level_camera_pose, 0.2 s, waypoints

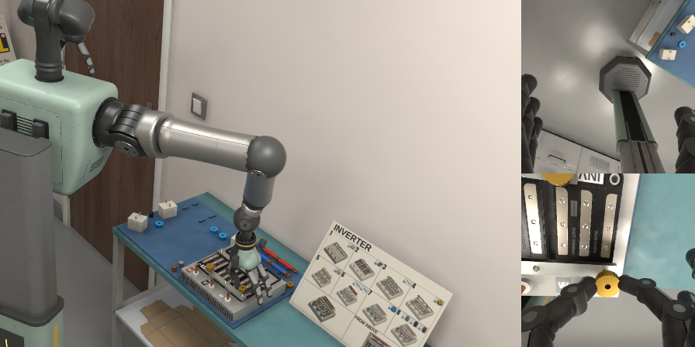R 105 1135 1325, 8 99 -7, 82 -11 -56, 17, tips 0 -19 144, 23 79 144, 0 16 146, -23 77 145. L -523 692 1795, 0 100 0, 94 0 -33, 126, tips 0 76 145, 23 -74 147, 0 -74 147, -23 -74 147. Base. Camera 1239, 7 49 87, 99 -14 0
R526784581508599493582489444017t500500500i500500500m500500500r500500500 L369673699500600500594500467126t500500500i500500500m500500500r500500500 B500500500

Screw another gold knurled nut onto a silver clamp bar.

R526785581508599493582489444003t500523489m500464480
